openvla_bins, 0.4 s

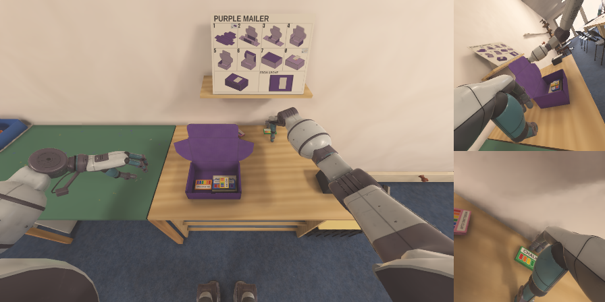R 293 -124 1049, 0 63 78, 1 -78 63, 109, tips 21 -6 154, 30 120 155, 6 126 154. L -376 89 664, 34 46 82, -82 58 1, 35, tips 22 -30 153, 30 -86 154, 6 -86 154. Base. Head 0 50. Camera 1542, 0 -64 -77

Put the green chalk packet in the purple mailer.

128 128 128 128 128 128 163 128 139 128 128 118 128 128 119 128 128 128 128 128 128 128 75 128 128 128 128 128 128 128 128 128 128 128 128 128 128
